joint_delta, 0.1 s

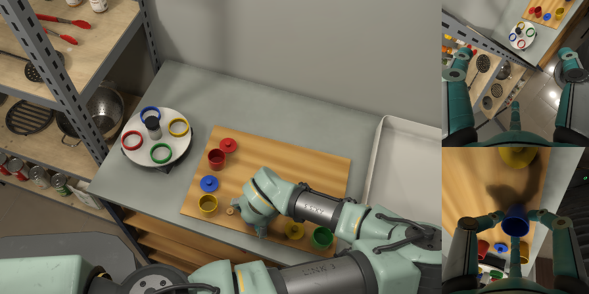R joints 78 86 -110 134 -143 71 89, 312 -385 889, 19 3 -98, -61 79 -10, 45, tips 0 -29 147, 27 15 146, -27 15 147. L joints 89 49 -37 140 -118 113 -89, 373 134 1263, 46 -50 -73, -80 -60 -8, 142, tips 0 82 147, 71 -41 147, -71 -41 147. Torso joints 433. Base. Camera -30 -308 1784, 52 0 -86, -5 -100 -3

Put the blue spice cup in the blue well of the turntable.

R501502501500502500498484t500509497i491495497m509495497 B500500500
